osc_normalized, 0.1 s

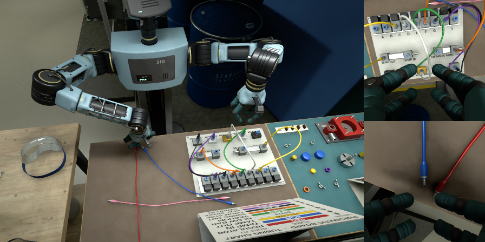R 341 -94 924, -17 -9 -98, 47 -88 0, 21, tips 19 -19 109, 19 19 109, -19 19 109, -19 -18 109. L 446 300 1175, 12 -2 -99, -14 -99 0, 18, tips 19 17 131, 19 -17 131, -19 -17 131, -19 17 131. Base. Camera 854 -10 1786, -56 12 -82, 16 99 3

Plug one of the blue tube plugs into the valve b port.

[0.000, 0.000, -0.058, 0.000, 0.000, 0.000, 0.62, 0.000, 0.000, 0.000, 0.000, 0.000, 0.000, 0.000, 0.000, 0.000, 0.000, 0.000, 0.000, 0.000, 0.000, 0.000, 0.000, 0.000, 0.000, 0.68, 0.000, 0.000, 0.000, 0.000, 0.000, 0.000, 0.000, 0.000, 0.000, 0.000, 0.000, 0.000, 0.000, 0.000, 0.000]
